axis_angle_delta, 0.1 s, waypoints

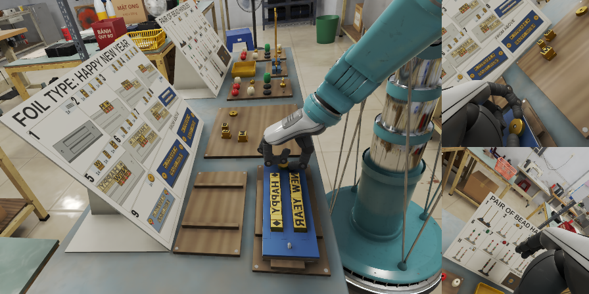R 464 -89 320, 0 0 -100, 100 0 0, 96, tips 15 -12 123, 21 106 124, 4 106 125. L 261 388 14, 0 0 -100, -97 -26 0, 5, tips 7 -33 106, 28 -61 108, 6 -44 72. Base. Camera 170 822 379, 38 -73 -56, -92 -38 -13

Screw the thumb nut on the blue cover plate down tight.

right position: 0.0 0.0 0.0
left position: 0.0 0.1 0.0; rotation: 0.21 -0.07 -0.97 0.9; gripper: 0.8; thumb: -0.5 0.2 0.0; index: 0.3 -0.2 0.0; middle: 0.0 0.0 0.0
base: 0.0 0.0 0.0
